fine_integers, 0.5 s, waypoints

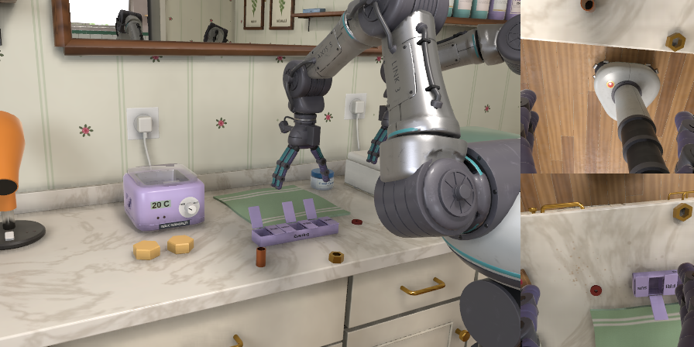R 387 -98 998, 0 0 -100, 0 100 0, 83, tips 0 -50 96, 8 49 97, -8 49 97. L 333 148 989, 0 0 -100, 0 -100 0, 83, tips 0 50 96, 8 -49 97, -8 -49 97. Camera -358 587 1224, 86 -44 -27, -45 -89 3
38686,-9773,99806,9,31400,-6,8320,0,-4983,9610,760,4898,9687,-760,4898,9687,33288,14775,98943,31415,-11,-9,8320,0,5004,9598,760,-4935,9670,-760,-4935,9670

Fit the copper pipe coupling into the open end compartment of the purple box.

38680,-9771,92693,8,31399,0,8320,0,-4982,9610,760,4898,9687,-760,4898,9687,33303,14773,91777,31418,-13,-8,8320,0,5004,9598,760,-4935,9670,-760,-4935,9670
